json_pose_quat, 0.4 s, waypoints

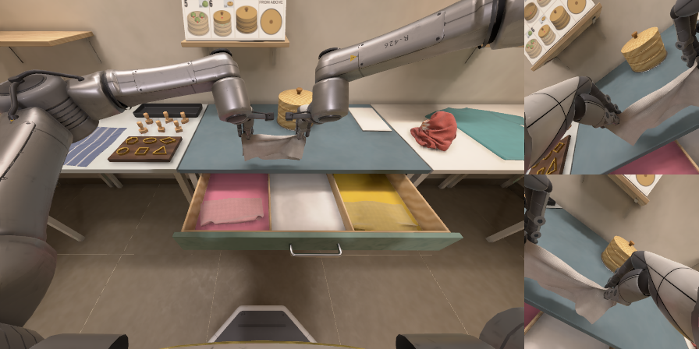R 671 -135 952, 19 1 -98, 98 0 19, 0, tips 18 46 135, 22 61 137, 5 59 135, -11 52 131. L 670 51 953, 19 0 -98, -98 0 -19, 0, tips 18 -47 135, 28 -57 137, 6 -57 137, -11 -51 132. Base. Head 0 46. Camera 137 0 1303, 69 0 -72, 0 -100 0
{"right": {"position": [0.671, -0.135, 0.952], "rotation": [0.063, 0.704, 0.704, 0.069], "gripper": 0.000, "thumb": [0.018, 0.046, 0.135], "index": [0.022, 0.061, 0.137], "middle": [0.005, 0.059, 0.135], "ring": [-0.011, 0.052, 0.131]}, "left": {"position": [0.670, 0.051, 0.953], "rotation": [0.068, -0.705, 0.703, -0.068], "gripper": 0.000, "thumb": [0.018, -0.047, 0.135], "index": [0.028, -0.057, 0.137], "middle": [0.006, -0.057, 0.137], "ring": [-0.011, -0.051, 0.132]}, "base": [0.000, 0.000, 0.000], "head": [0.000, 0.800]}

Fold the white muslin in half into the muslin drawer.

{"right": {"position": [0.639, -0.178, 0.950], "rotation": [0.065, 0.704, 0.704, 0.066], "thumb": [0.022, 0.078, 0.119], "index": [0.021, 0.038, 0.127], "middle": [0.005, 0.050, 0.131], "ring": [-0.011, 0.053, 0.131]}, "left": {"position": [0.638, 0.007, 0.950], "rotation": [0.067, -0.705, 0.703, -0.066], "thumb": [0.022, -0.082, 0.118], "index": [0.020, -0.036, 0.127], "middle": [0.006, -0.046, 0.131], "ring": [-0.011, -0.052, 0.132]}}
